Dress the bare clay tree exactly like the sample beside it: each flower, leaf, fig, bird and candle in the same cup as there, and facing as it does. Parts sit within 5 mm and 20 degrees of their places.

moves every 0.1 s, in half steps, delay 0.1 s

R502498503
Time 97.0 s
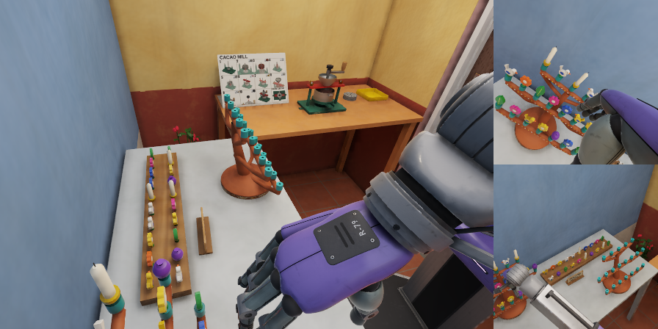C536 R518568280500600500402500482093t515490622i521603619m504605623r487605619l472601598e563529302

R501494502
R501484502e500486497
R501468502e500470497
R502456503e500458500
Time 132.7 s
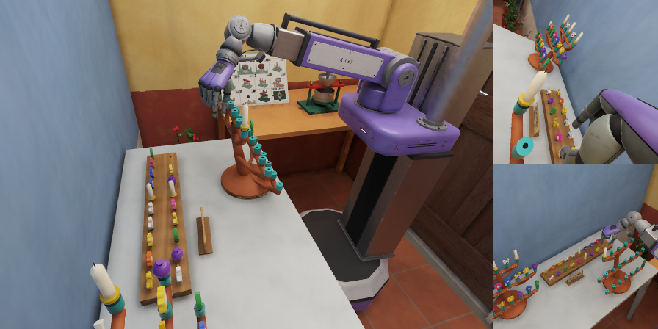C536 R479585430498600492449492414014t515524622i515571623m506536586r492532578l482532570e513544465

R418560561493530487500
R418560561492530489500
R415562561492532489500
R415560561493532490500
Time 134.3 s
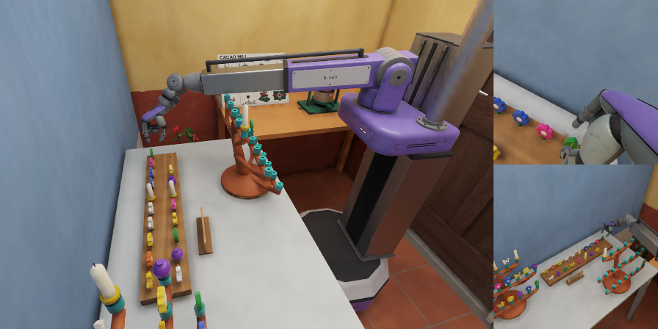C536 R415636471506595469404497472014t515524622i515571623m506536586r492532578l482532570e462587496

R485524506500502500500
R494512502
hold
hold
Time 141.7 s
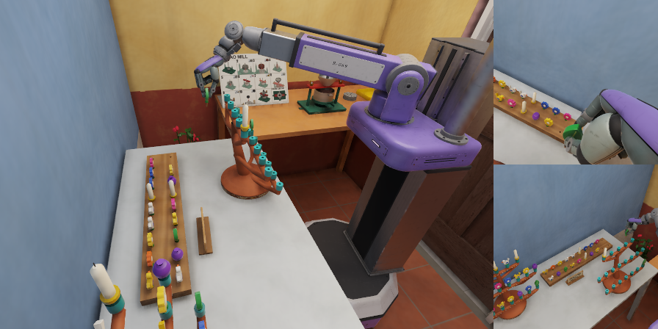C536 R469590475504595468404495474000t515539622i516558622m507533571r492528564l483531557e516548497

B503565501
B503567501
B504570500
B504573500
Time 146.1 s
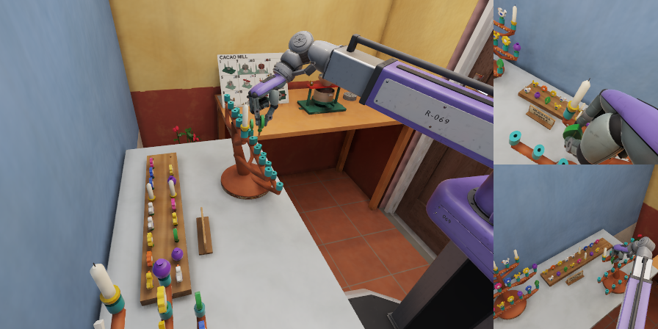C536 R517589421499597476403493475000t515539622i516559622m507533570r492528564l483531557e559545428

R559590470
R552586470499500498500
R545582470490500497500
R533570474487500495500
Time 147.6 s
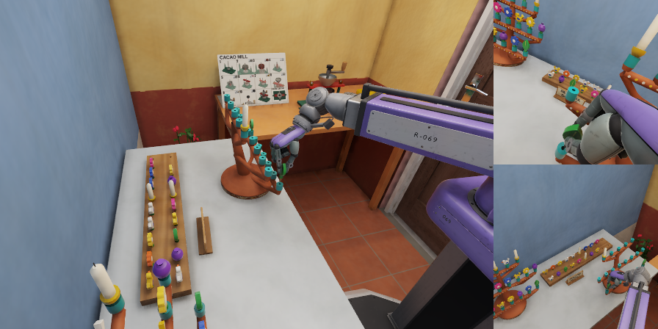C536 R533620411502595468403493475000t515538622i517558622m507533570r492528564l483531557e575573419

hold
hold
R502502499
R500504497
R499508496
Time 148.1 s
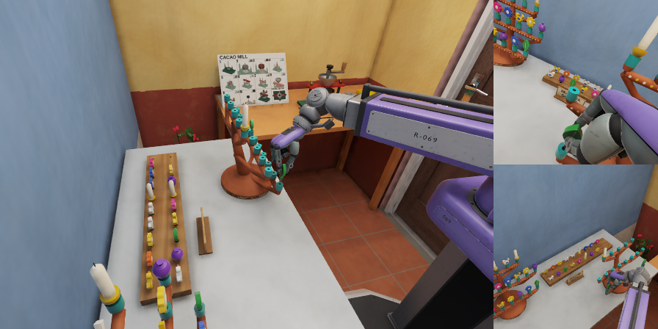C536 R533621410502595468403493475000t515538622i517558622m507533570r492528564l483531557e575574419

R499510496
R500510497
R502510499
R502512499
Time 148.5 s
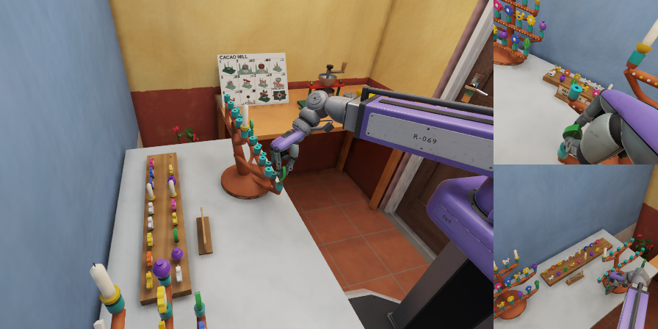C536 R533623410502595468403493475000t515538622i517558622m507533570r492528564l483531557e575575418

R502512499
R500512497
R499510498
hold
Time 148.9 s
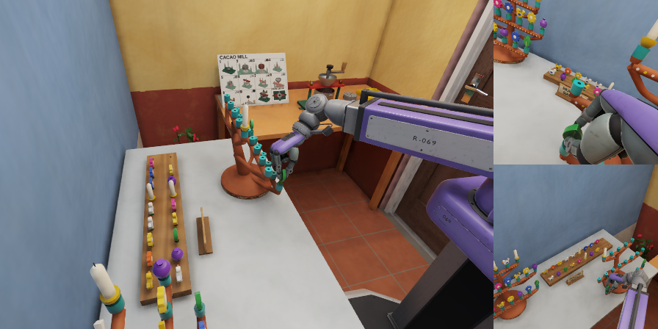C536 R533626409502595468403493475000t515538622i517558622m507533570r492528564l483531557e576577418

hold
R502500499i501490497
Rt501506498i500495499
R500502500t500499500i501500500r500500501
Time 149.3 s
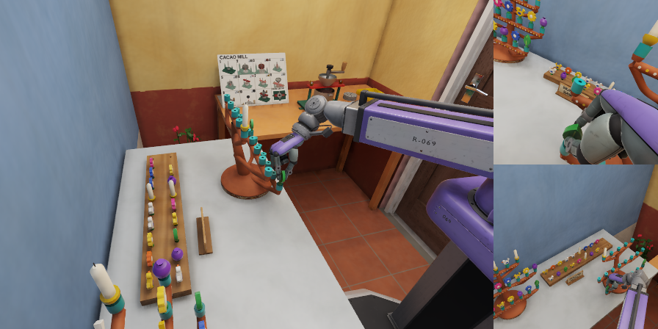C536 R533626409502595468403493475000t515538622i517558622m507533570r492528564l483531557e575578418

Ri501500500r500500501
Ri500501500r500500499
Rt500499500r500500499
R502498499i499501500
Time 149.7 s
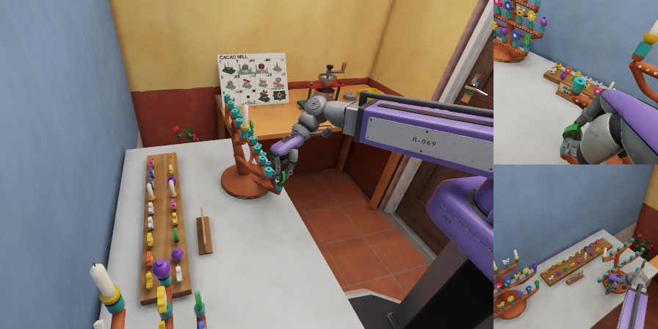C536 R533627410502595468403493475000t515536622i517560622m507533570r492528565l483531557e575578418

R500490500t500494500i499505501m500500502r500500501l500500501
R500478500t500492500i499508501m500501508r500501505l500499505
R499466498t500492500i499507501m500501506r500501506l500501509
R499456498m500502510l500501506
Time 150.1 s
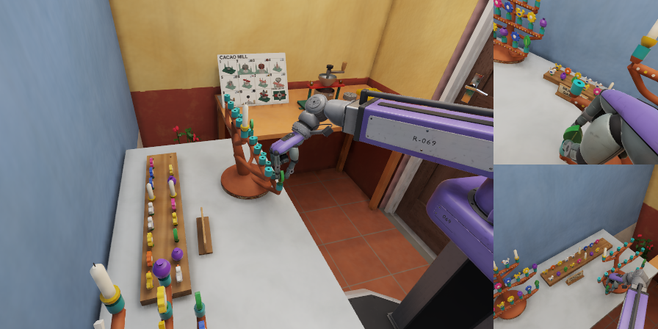C536 R533624410502595468403493475004t515530622i516566623m507533575r492529568l482530560e575575418

R494448502506500501500m500502506r500501503
R488440511512502503500m500503505r500501503l500500505
R479426522518502504500m500502505
R467416533519500506500m500501505r499501503l500500504
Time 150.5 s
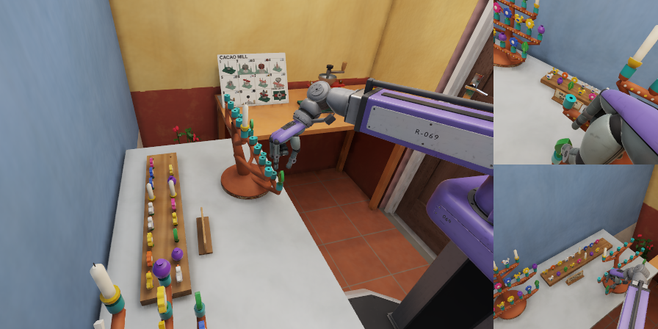C536 R532614411501596473403494475010t515527622i515568623m507535582r492530573l482531565e575568417

R456414541515500504500r499501503l500501502
R448414547510500503500l500501502
R437418545r500500502l501501502
R425426539r500500501
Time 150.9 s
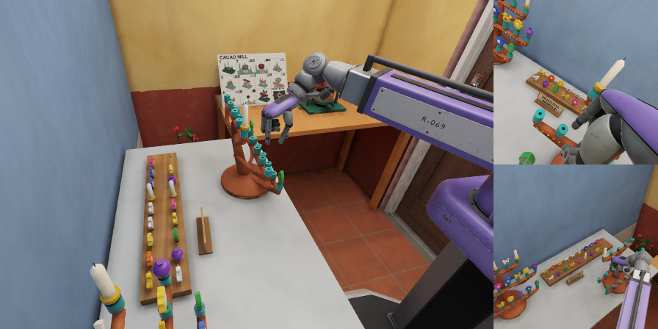C536 R523597419498599483403494475010t515527622i515568623m507536587r491531577l482532569e568552421

R413438523500500500500
R403452506502500499500
R399472486503500500500
R399494472504500502500
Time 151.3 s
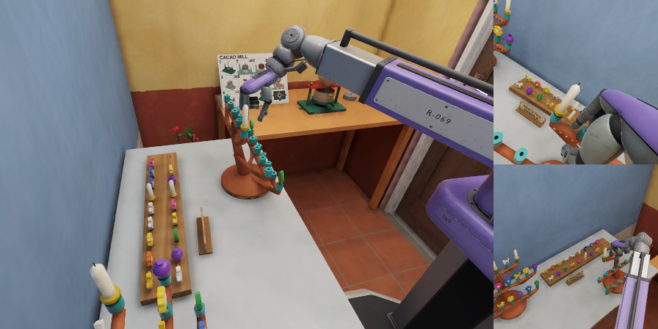C536 R503583424499599484403495474011t515527622i515568623m507536587r491531578l482532570e546539427

R404518458507500503500
R408536448507500503500
R420546437507500503500
R435552426507500503500
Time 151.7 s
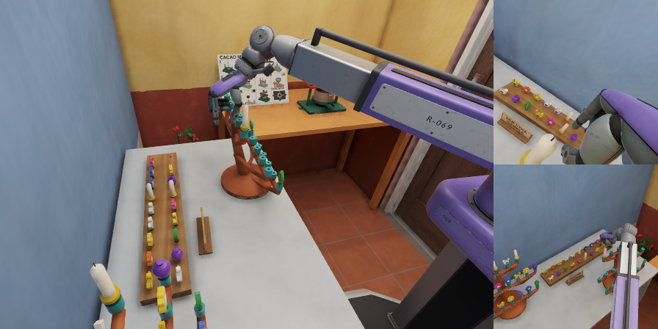C536 R485586418499599487404496474011t515527622i515568623m507536587r491531578l482532570e533542421

R446552411507502503500
R453552401505502504500
R458556404505500504500
R460564410507500503500
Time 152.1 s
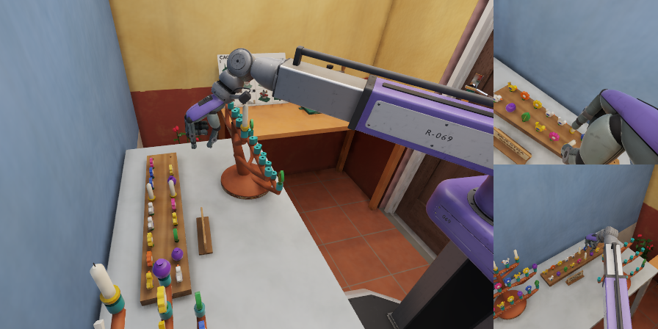C536 R473597401498600492403496474011t515527622i515568623m507536587r491531578l482532570e522550405

R460578420507500503500
R461592429506500501500
R465598441504500502500
R471596449504500502500
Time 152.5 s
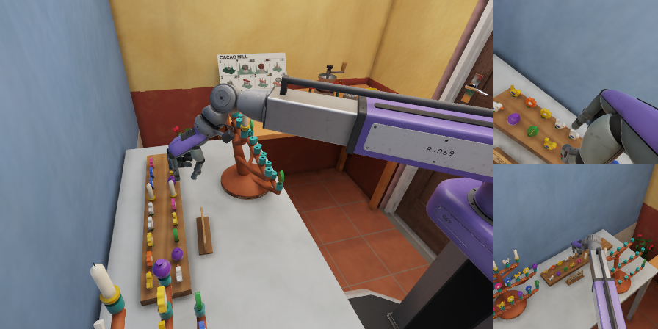C536 R464613384498600496404497474011t515527622i515568623m507536587r491531578l482532570e515563389

R476592456504500502500
R479586461504500502500
R485572469
R488558477
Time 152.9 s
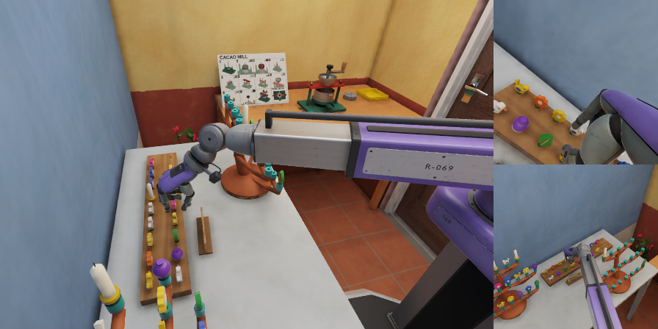C536 R458632375497600499404497474011t515527622i515568623m507536587r491531578l482532570e509579381

R495540486
R500528493
R502514496
hold
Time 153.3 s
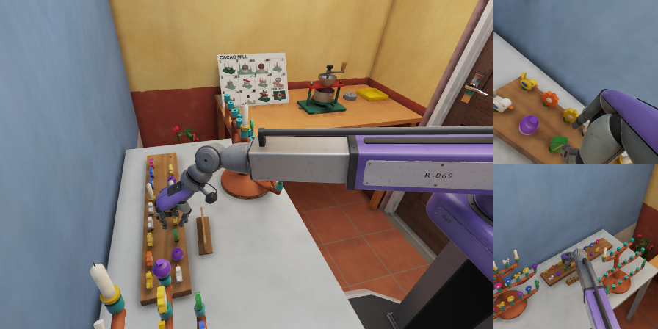C536 R456642371497600499404496474011t515527622i515568623m507536587r491531578l482532570e508588377

hold
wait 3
R502496503
hold
hold
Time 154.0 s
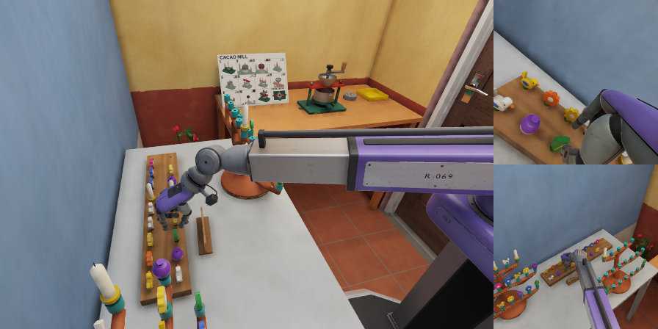C536 R456642372496600499404496474011t515527622i515568623m507536587r491531578l482532570e508589377

hold
R504512502t500504500i500495499
R506526505t500505500i501494499
R508534504t500505500i501496500
R508532501t500504500i500501500
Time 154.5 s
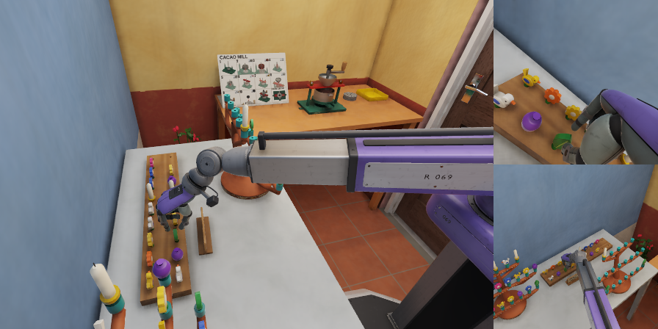C536 R456645372496600499404496474005t515530622i516564622m507536587r491531578l482532570e508591378

R506526501t500504500i500501500
R504516502t500504500i500498500
R501506502t500504500i500498500
Rt500504500i499500500
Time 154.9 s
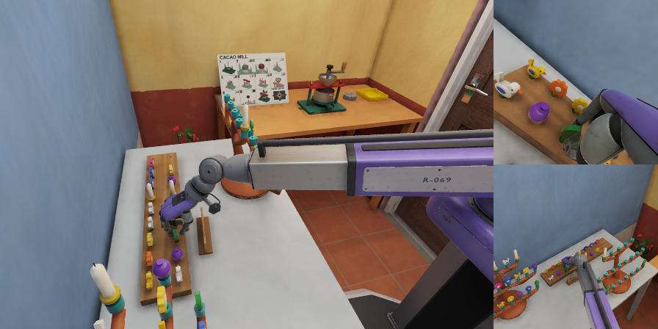C536 R457651372496600499404496474000t515535622i516564622m507536587r491531578l482532570e509596378

Rt500504500i500498500
Rt500504500i501496499
Rt500504500i501495499
Rt500502499i500499500
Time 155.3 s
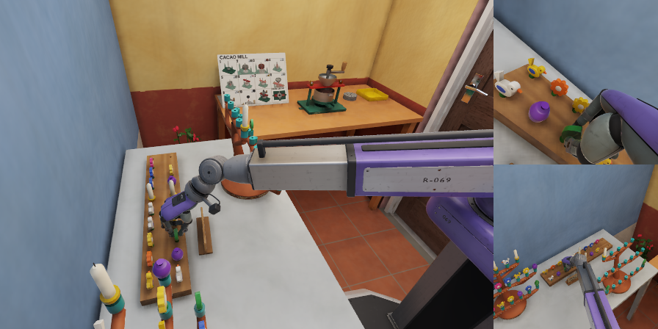C536 R457651372496600499404496474000t515538622i516561622m507536587r491531578l482532570e509596378

Rt501508496i501494499m500499498r500499497l500500499
Rt502513494i502488497m500498496r500499496l501499496
Rt501514494i502485496m500498496r500499496l502499496
Rt501515494i502485496m500498496r500499496l502500496
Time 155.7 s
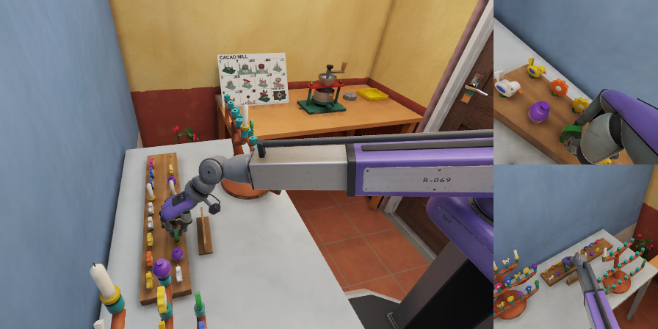C536 R457651372496600499404496474000t516540621i517560622m507536585r491531576l482531568e509596378

Rm500498496r500499496l502500496
Ri502487496m500498496r500499496l501499496
Rm500498496r500499496l501499496
R503494500m500499496r500499496l501500496
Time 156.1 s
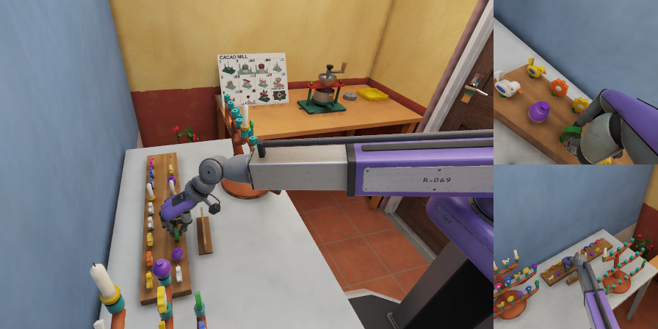C536 R457651372496600499404496474000t515539622i516559622m506534582r492529572l484530562e509596378

R501486502m500499496r500499496
R501476502i502488496m500499496r500499496l500500498
R501468502m500499496r500500496l500500498
R510460503t502516493i502487496m501499496r500500496
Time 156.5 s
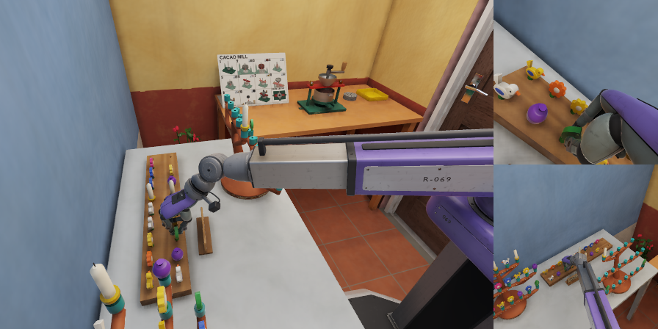C536 R457648373496600499404496474000t515539622i516559622m506533578r492528568l484530558e509592378

R520450508m501499496l500501499
R535442514m500499496r500500497
R547434525t502515494m500499496
R559424531
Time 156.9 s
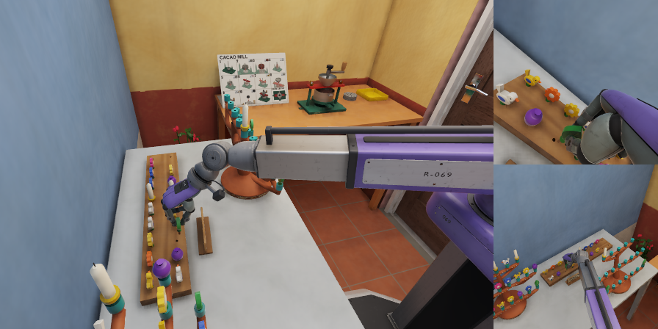C536 R461639374496600499404496474000t515540621i516560622m507533574r492528565l483531556e513586379

R567418528m500500497r500501498
R572418525500500500500
R573418526
R571418528500500500500
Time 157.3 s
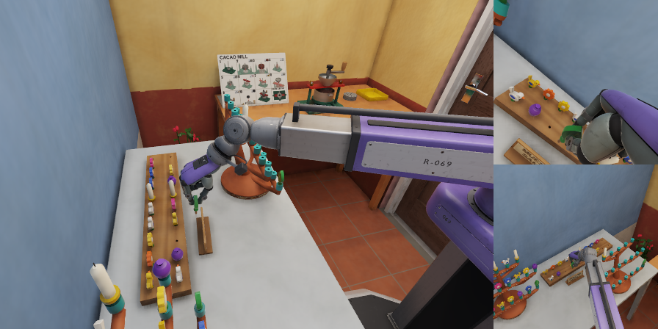C536 R474623379496600499404496474000t515540621i516560622m507532570r492529564l483531556e526572383

R570418529
R570420529500500500500
R573418529503500500500
R571418528
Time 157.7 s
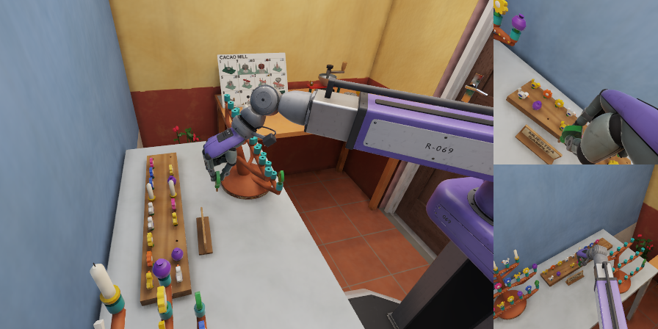C536 R490604386495600500404495474000t515540621i516560622m507532570r492529564l483531556e544555388

R569418524
R569418524500500500500
R569422527501500502500
R566432537503500500500
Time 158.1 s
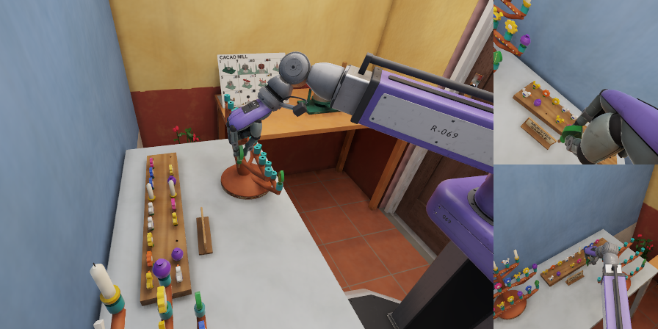C536 R503589390494600501404494474000t515540621i516560622m507532570r492529564l483531556e554545390

R557450548503502500500
R546472558503502500500
R537496565504500502500
R525520573506500501500
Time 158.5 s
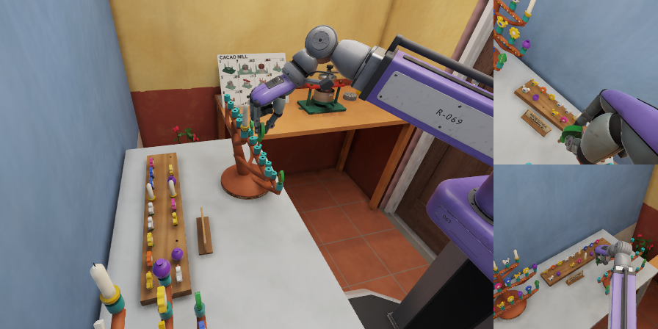C536 R515579399492600503403493475000t515540621i516560622m507532570r492529564l483531556e565537396

R513542584506500501500
R502552585
R493552579497500500500
R485548565493500497500
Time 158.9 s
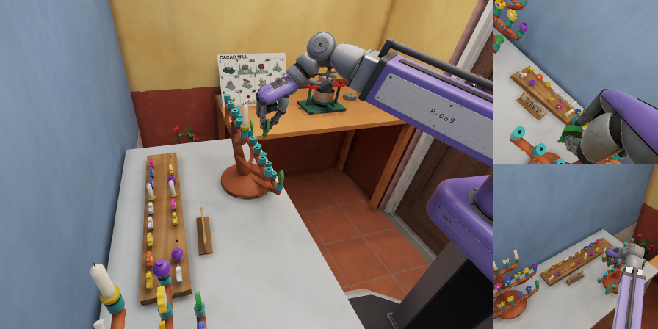C536 R518586416491599505404493475000t515540621i516560622m507532570r492529564l483531556e568543408

R482544550490500497500
R486536535493500497500
R493526517494500499500
R497518507
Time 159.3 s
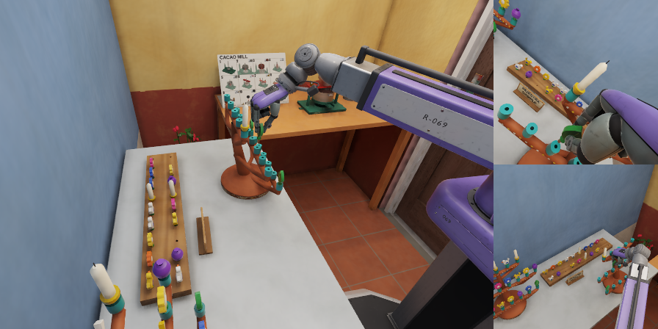C536 R515596427493600499404493475000t515541621i516560622m507532570r492529564l483531556e563550421

hold
hold
hold
hold
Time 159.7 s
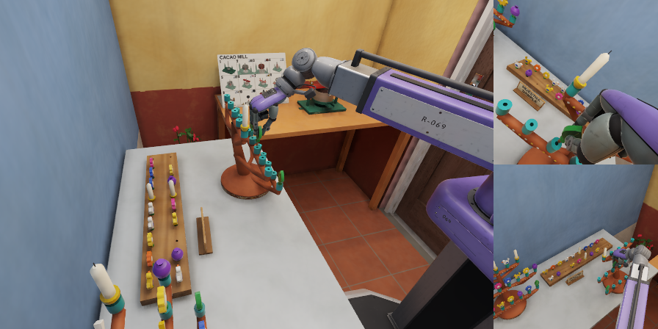C536 R515598428493600498403493475000t515541621i516560622m507532570r492529564l483531556e562552422

hold
R499500498
Rt503514494
hold
R502498499
hold
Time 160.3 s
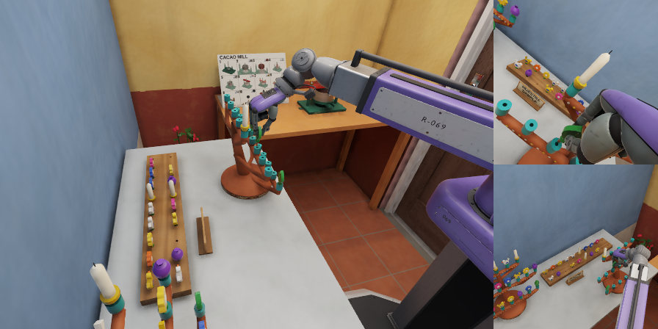C536 R514598428493600498403493475000t516540622i516560622m507532570r492529564l483531556e562552422

hold
R502500499
R504502499
R506504498
R504508499
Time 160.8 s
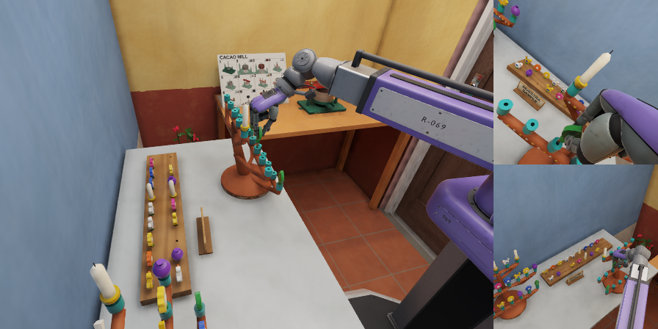C536 R515598427493600498403493475000t516540622i516560622m507532570r492529564l483531556e563553422

R502510499
R499510498
R497508500
R497510500
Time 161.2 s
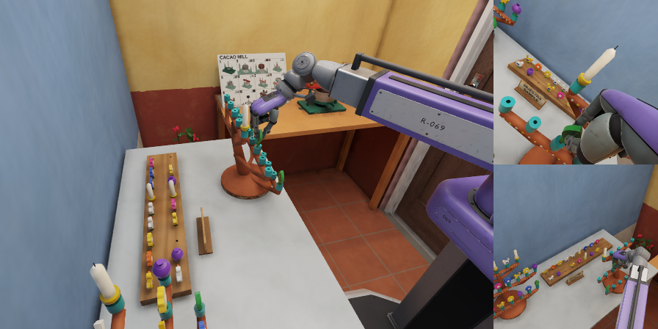C536 R515601427493600498403493475000t516540622i516560622m507532570r492529564l483531556e563554422

R499510498
R500510497
R502506499
hold
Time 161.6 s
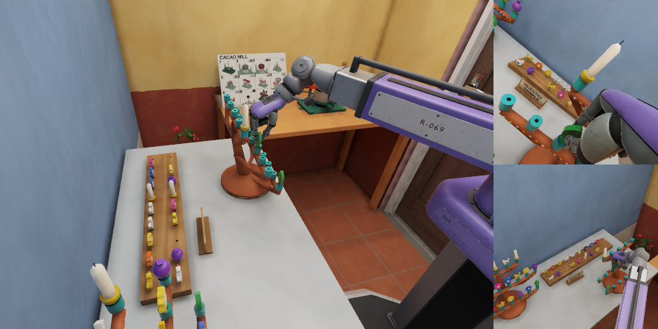C536 R515603427493600498403493475000t516540622i516560622m507532570r492529564l483531556e563556422

hold
R500502500t502510496i502489497
Rt501504499i501496499r500500499
R500502497t500499500i500501500r500500501l500500501
